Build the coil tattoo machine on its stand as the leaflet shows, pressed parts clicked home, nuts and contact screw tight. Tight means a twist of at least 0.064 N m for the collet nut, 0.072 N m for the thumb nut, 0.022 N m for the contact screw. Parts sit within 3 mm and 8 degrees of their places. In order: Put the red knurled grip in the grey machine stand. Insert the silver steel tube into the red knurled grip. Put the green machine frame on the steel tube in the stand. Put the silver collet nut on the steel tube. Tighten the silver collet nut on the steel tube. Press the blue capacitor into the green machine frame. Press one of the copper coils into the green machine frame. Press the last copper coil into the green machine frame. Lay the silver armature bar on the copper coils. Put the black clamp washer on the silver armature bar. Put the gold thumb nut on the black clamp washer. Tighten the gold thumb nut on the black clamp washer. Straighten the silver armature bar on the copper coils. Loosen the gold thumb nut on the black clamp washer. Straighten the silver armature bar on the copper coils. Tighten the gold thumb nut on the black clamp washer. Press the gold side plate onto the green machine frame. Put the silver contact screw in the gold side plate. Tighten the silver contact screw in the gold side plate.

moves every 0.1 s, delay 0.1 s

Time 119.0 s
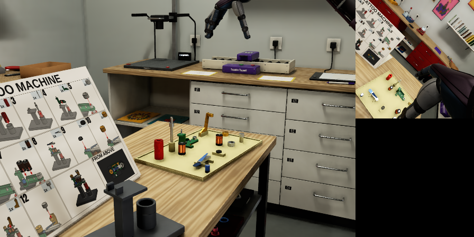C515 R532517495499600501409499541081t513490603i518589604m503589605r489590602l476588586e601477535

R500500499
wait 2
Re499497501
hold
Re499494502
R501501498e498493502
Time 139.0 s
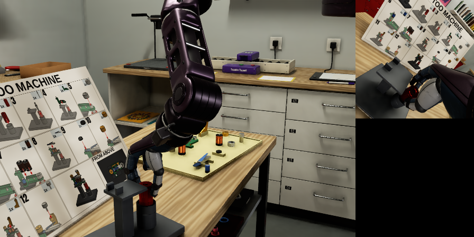C515 R485579410496600500422497563028t513519604i520559606m505559605r491535550l482533547e507492448

Rl501499502
Rr500500502
R501498500
R501490500r500500501l500500501e497489499
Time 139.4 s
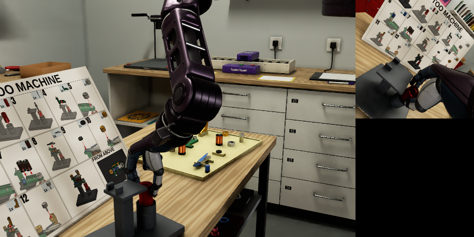C515 R485579410496600500422497563028t513519604i520559606m506560605r492533554l483532549e507492448

R502481500t500499500i500501500r500500501e494479498
R502480502e494478500
R502484507r500501501l500501501e494482505
R503486518500501500500e493482512
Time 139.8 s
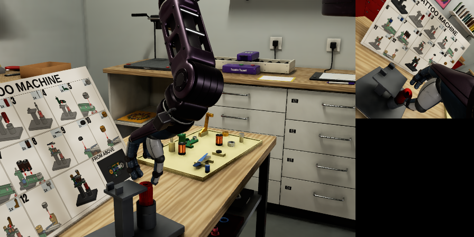C515 R486572412496600500422497563029t513518604i520560606m506560605r492533555l482532550e505484448

R504486528500502500500e493481521
R504488540500503499500e493482531
R505491549501504499500
R506492554501505499500
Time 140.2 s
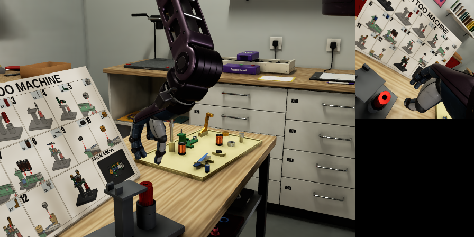C515 R487567427496600500425497566029t512518604i520560606m506560605r492534555l482533550e502477460

R506492555501505499500
R506494555500504499500e501479535
R507496555500504499500e503479533
R507496556501504499500e507486541
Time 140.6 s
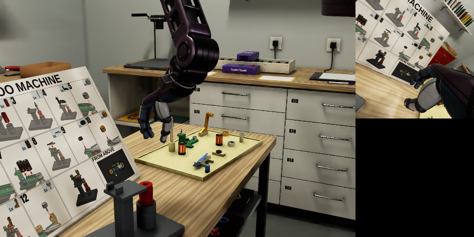C515 R490565450497600500429498570029t512518604i520560606m506560605r492534555l482533550e502469475

R507497556501505499500e513497554
R507496556501504500500
R508497554500504500500
R507498552500504499500
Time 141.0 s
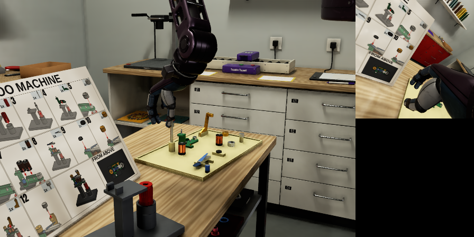C515 R492564473498600500433499574029t512518604i520560606m506560605r492534555l482533550e510468498

R507503552501505499500
R507505553501504499500e541510552
R507506554501504500500e548513551
R506506554500504500500e551514545
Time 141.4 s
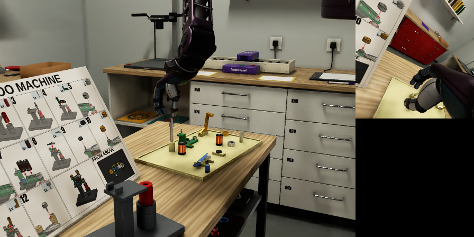C515 R495565494500600501438499578029t512518604i520560606m506560605r492534555l482533550e526472519

R506508549500504500500e546513535
R504508538e535511523
R502509526501502500500e522509513
R501506513
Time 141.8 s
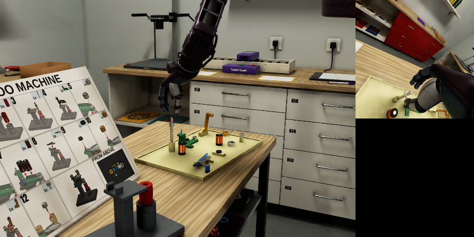C515 R497569511500600501441500581029t512518604i520560606m506560605r492534555l482533550e541476530

hold
hold
hold
hold
hold
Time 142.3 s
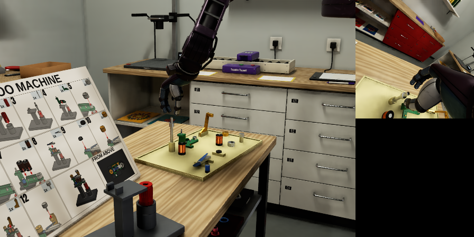C515 R497570512500600501441499581029t512518604i520560606m506560605r492534555l482533550e541477530

hold
R499499498
hold
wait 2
R501506500e502506500
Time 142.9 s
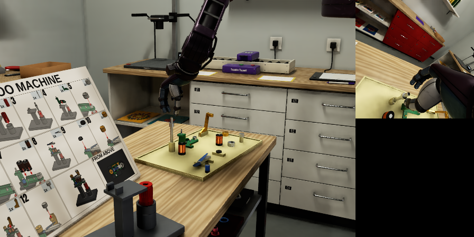C515 R497570512500600501441499581029t512518604i520560606m506560605r492534555l482533550e541477530

R501513501e502511499
R501517501e502514498
R500517501e501514498
R500514500
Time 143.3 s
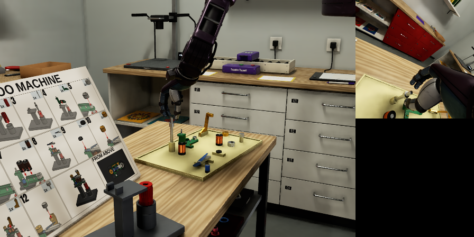C515 R497575513500600501441499581029t512518604i520560606m506560605r492534555l482533550e541482529

R501510500
R501504499
hold
hold
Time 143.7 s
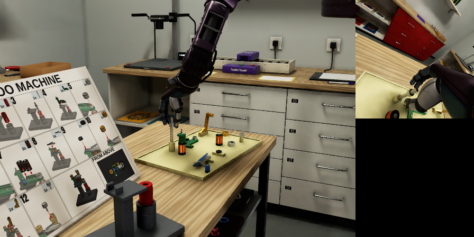C515 R497578513500600501441499581029t512518604i520560606m506560605r492534555l482533550e541484528

Rt500506500i500493500m500494500
Rt500507500m500495500
Rt500506499i499496499m500497499l500500499
Rt500503500i500495500m500495500l500500499
Rt500503500i500494500m500495500l500499500
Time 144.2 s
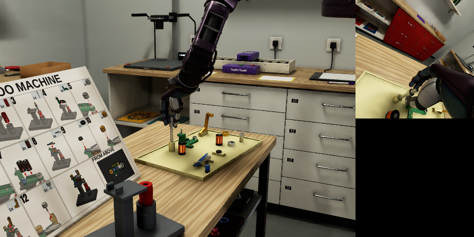C515 R497578513500600501441499581017t513524604i520554605m506555605r492534555l482533550e541484528

Ri500496500l500500501
Rt500504500i500497500m500496500
Rt500504500
Rt500503499i500497499m500498499
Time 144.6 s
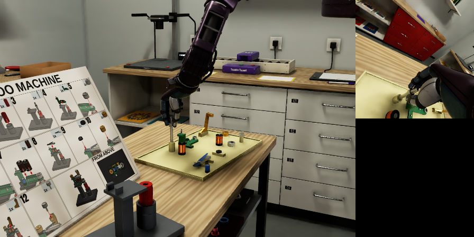C515 R497578513500600501441499581010t513527605i520550606m506550606r492534555l482533550e541484528

Rt501508497i499495498m499496498r500500498l500500498
Rt501513495i498492497m499494496
Rt501514495r500500497l501500498
Rt501508498i499495499m500496499l501500498
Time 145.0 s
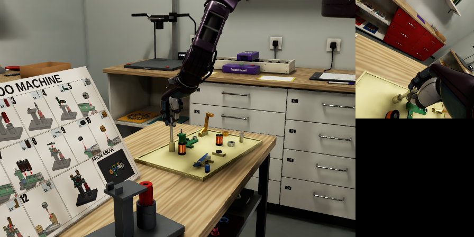C515 R497578513500600501441499581006t513529604i520548605m505548604r492534553l482533549e541484528

R500496499r500500498
R501493499i499495498m500496499r499500498l500500498
R501491499t500508497r499500498l500500498
R501491499
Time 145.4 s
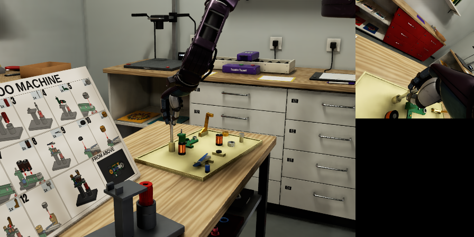C515 R497576513500600501441499581007t513528604i520548605m505548605r492534551l482533546e542483529

R501489499r500500498l500500498
R501487499
R501485499
R501485499r500501498l500501499
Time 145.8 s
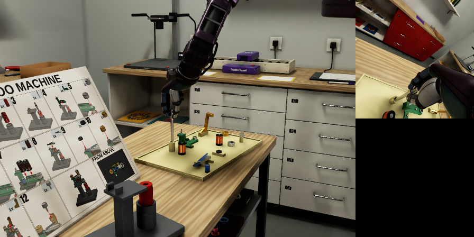C515 R497571513500600501441499581007t512528604i520548605m505548605r492534549l482533545e544480531

R501490499
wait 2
Rr500501499l500501499
hold
R500496492500499500500
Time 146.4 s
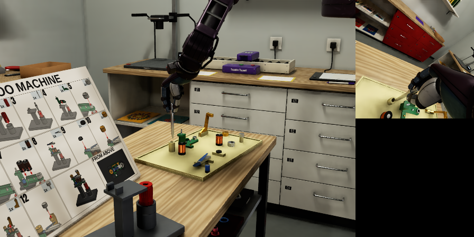C515 R497569513500600501441499581007t512528604i520548605m505548605r492535547l482534543e545479532

R498489481
R497483467500498501500
R496482453501497501500e476498486
R496483444500496500500e455486472
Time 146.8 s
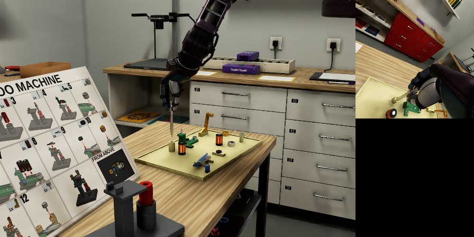C515 R496564504499600501440499580007t512528604i520548605m505548605r492535547l482535543e540479529

R496484442501496500500e440472457
R495483445502496500500e438465445
R495483445502496500500t501511497i499494498m500495497r500501500
R496485445501496500500t501512496m500494497e457472438
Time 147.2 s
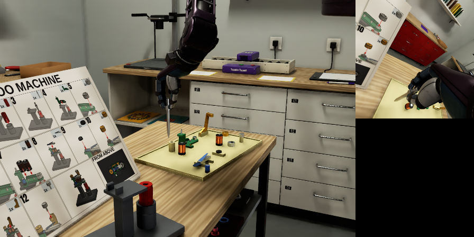C515 R494558481499600503435497576007t512529604i520548605m505548605r492535547l482535543e516468509

R495486444501496500500t501513496i499493498e465477436
R493488444501496500500t500508498i499495499m500497499e473482437
R492491443501495500500e480484435
R492493442500495500500t500509497i499495498m500496498e486482431
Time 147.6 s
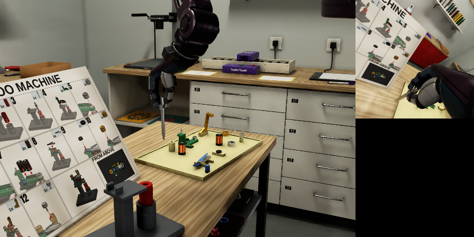C515 R491553459498600504431496572006t512529604i520548606m505548605r492536547l482535543e504460483

R493492440500496500500t501511496i499494497m500495497e492487436
R495493439501496500500t501513496i499493497m500494497
R498495440501496500500
R498498443500495501500i498494498
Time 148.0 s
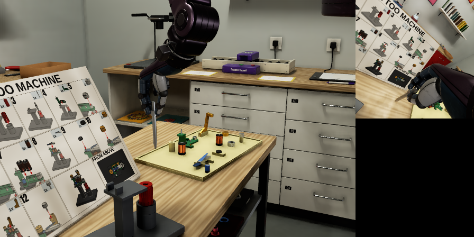C515 R488550435498600505426495568006t512529604i520547605m505548605r492536547l482535543e502457459

R496501447500496501500t502512496
R496503456500497500500
R497505468500497500500
R499507479
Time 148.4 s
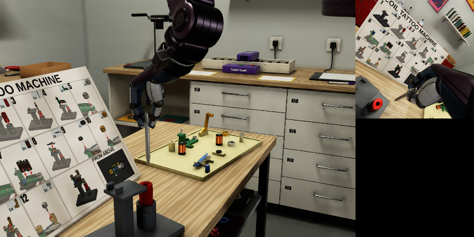C515 R486551415498600505423495564006t512529604i520548605m506548605r492536547l482535543e503462446

R500509486
R500508490t501507497i499495498m499496498
hold
hold
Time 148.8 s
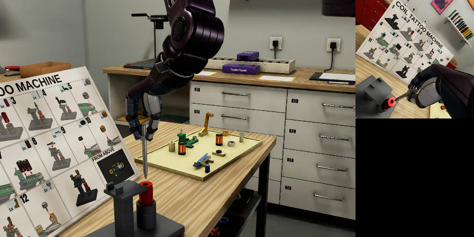C515 R486554410497600505422494563006t512529604i520548605m505548605r492536547l482535543e504465442

Rt501508498
hold
hold
hold
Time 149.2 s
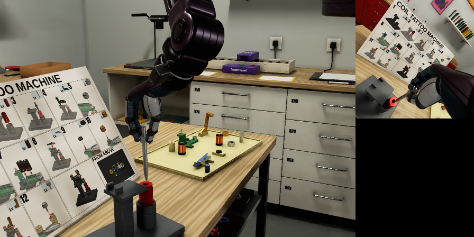C515 R486554410497600505422494563007t512529604i520548605m505548604r492536547l482535543e504465442

R501500500
R501500501
hold
hold
hold
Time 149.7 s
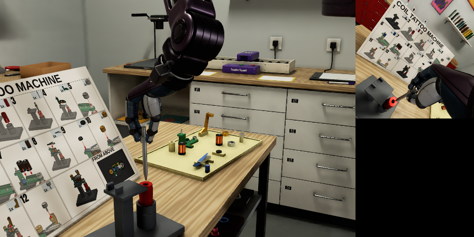C515 R486555410497600505422494563007t512529604i520548605m505548604r492536547l482535543e504465442

R502501500497500501500e498504507
R502502500495500501500e496505512
R502502501496500500500
R502501500498500500500
R502502499
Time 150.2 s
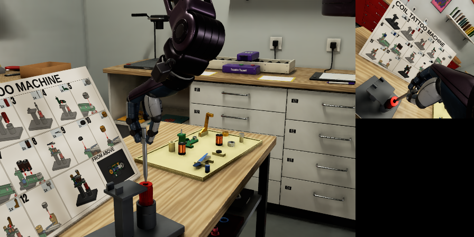C515 R486555410496600500422497563007t512529604i520548605m505548604r492536547l482535543e503467446

R501503499e499506502
R501503499
R501504499
R501509499
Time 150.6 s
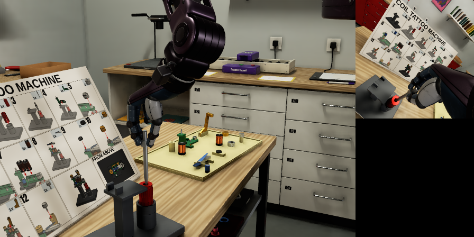C515 R486557410496600500422497563006t512529604i520548605m505548604r492536547l482535543e503469446

R501516498e501517500
R501519498e502521500
R501521499e502522501
R501523499t501510497i499494498e503522500
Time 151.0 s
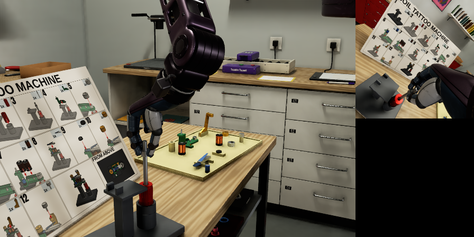C515 R486563410496600500422497563007t512529604i520548605m505548604r492536547l482535543e504476446

R501523499t500509497i499495498m501497499e503523501
R500520500e504521501
R501519500e504520502
R501512500e503513502
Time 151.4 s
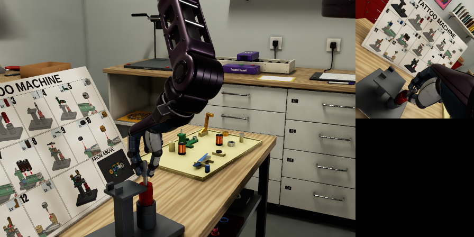C515 R486572410496600500422497563007t512529604i520547605m506548605r492536547l482535543e505485446

R501506500
R501502500
hold
Rt502511497i499494498m499495498
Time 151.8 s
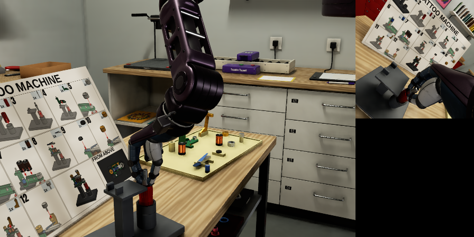C515 R486575410496600500422497563007t511529604i520547605m506549605r492536547l482535543e506487446

Rt502512496
Rt503513496i498493498m499494498
Rt501506498i499497499m500497499
Rt500499500i499500500m501500500
Rt500497500i500502500m501503500
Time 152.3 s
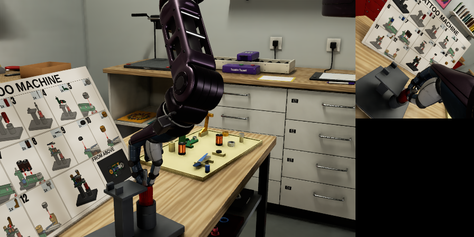C515 R486575410496600500422497563007t512528604i520547605m505548605r492536547l482535543e506487446

Rt500496500i500504500m501505500
Ri500504500m500504500
hold
Rt500499500i501503500m500502500
